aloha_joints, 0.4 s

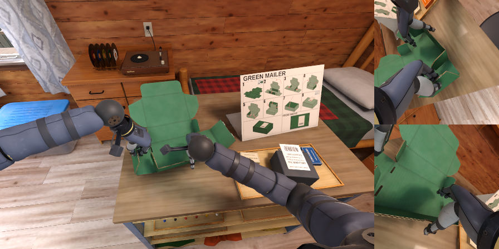R joints 28 27 -49 115 4 -91 60, 508 -118 61, 6 -1 -100, 99 -15 6, 96, tips 15 -12 123, 21 105 124, 4 107 125, -13 107 122, -28 104 102. L joints 79 32 -91 97 78 -68 -24, 518 91 108, 12 39 -91, -8 92 38, 0, tips 16 -42 123, 20 -55 125, 4 -55 125, -13 -55 121, -27 -54 109. Torso joints 759. Base. Head -12 46. Camera 129 -17 631, 68 -15 -72, -22 -98 0
[1.377, 0.561, -1.589, 1.693, 1.360, -1.188, -0.415, 0.00, 0.016, -0.042, 0.123, 0.020, -0.055, 0.125, 0.004, -0.055, 0.125, -0.013, -0.055, 0.121, -0.027, -0.054, 0.109, 0.488, 0.468, -0.854, 2.003, 0.072, -1.590, 1.045, 1.00, 0.015, -0.012, 0.123, 0.021, 0.105, 0.124, 0.004, 0.107, 0.125, -0.013, 0.107, 0.122, -0.028, 0.104, 0.102, 0.759, 0.000, 0.000, 0.000, -0.218, 0.803]

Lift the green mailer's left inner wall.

[1.378, 0.562, -1.589, 1.701, 1.357, -1.189, -0.408, 0.00, 0.018, -0.059, 0.116, 0.020, -0.045, 0.121, 0.004, -0.051, 0.123, -0.012, -0.051, 0.120, -0.027, -0.053, 0.109, 0.488, 0.468, -0.855, 2.003, 0.071, -1.590, 1.045, 1.00, 0.015, -0.012, 0.124, 0.021, 0.105, 0.125, 0.004, 0.107, 0.126, -0.013, 0.107, 0.122, -0.028, 0.104, 0.102, 0.759, 0.000, 0.000, 0.000, -0.219, 0.803]
